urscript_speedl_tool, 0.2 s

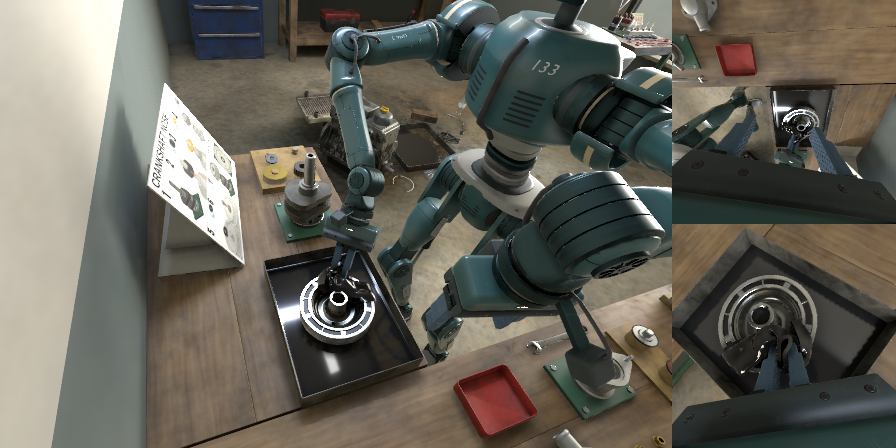R 73 627 482, -18 84 -51, -94 1 35, 12. L 199 365 225, -2 98 21, -100 0 -8, 76. Base. Camera 699, 7 70 71, 99 -11 0

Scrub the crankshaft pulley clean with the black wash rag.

speedl(in_tool([0.142, 0.144, 0.059, 0.00, 0.00, 0.00]), a=5) # right
rq_move(237) # right
speedl(in_tool([0.000, 0.000, 0.000, 0.00, 0.00, 0.00]), a=5) # left
rq_move(80) # left
set_base([0.000, 0.000, 0.00])
